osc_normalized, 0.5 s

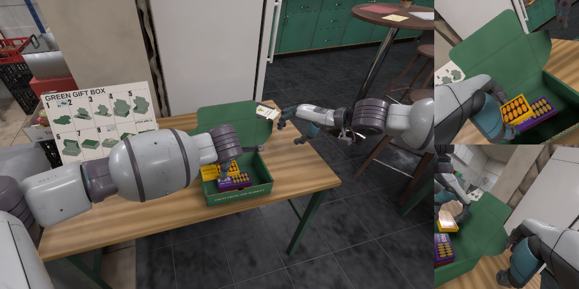R 691 -238 975, 36 22 -91, 77 47 42, 56, tips 21 19 153, 30 96 155, 6 96 154. L 660 37 905, 0 0 -100, -100 4 0, 49, tips 21 -23 153, 30 -92 154, 5 -93 154. Base. Camera 159 185 1505, 71 -20 -68, -28 -96 -1

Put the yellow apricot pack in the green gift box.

[0.000, 0.000, 0.000, 0.000, 0.000, 0.000, 0.04, 0.000, 0.000, 0.000, 0.000, 0.000, 0.000, 0.000, 0.000, 0.000, -0.024, -0.273, -0.011, 0.000, 0.000, 0.000, 0.42, 0.000, 0.000, 0.000, 0.000, 0.000, 0.000, 0.000, 0.000, 0.000, 0.000, 0.000, 0.000]
